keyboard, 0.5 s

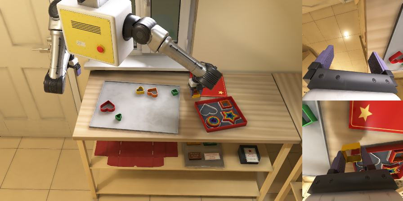R 284 1234 1372, -1 100 0, 97 0 23, 43. L -513 1171 1507, 0 100 0, 92 0 -40, 94. Base. Camera 1319, 0 69 72, 100 0 0

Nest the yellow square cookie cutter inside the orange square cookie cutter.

R> d108 r1 s27 x3
